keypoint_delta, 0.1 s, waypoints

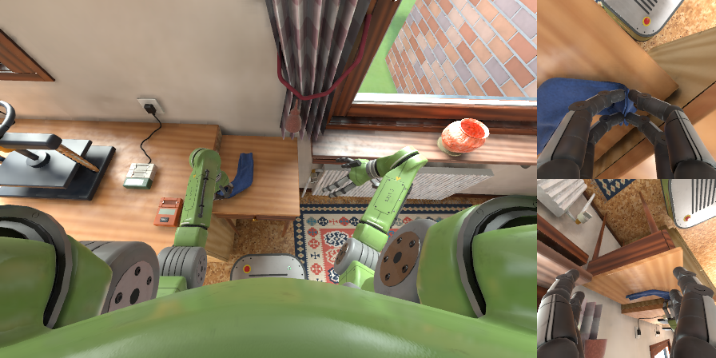R 261 673 349, -48 84 25, -48 -1 -88, 126, tips 18 -74 147, 18 74 147, -18 74 147, -18 -74 147. L -198 767 323, 0 100 0, -80 0 -60, 2, tips 19 8 145, 18 -9 144, -18 -10 144, -18 6 144. Base. Camera 1545, 0 89 45, 100 0 0

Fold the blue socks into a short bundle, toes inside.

R501500500500502499499499500 L504486499504501505497501500t500484491i500521488m500522489r500479488
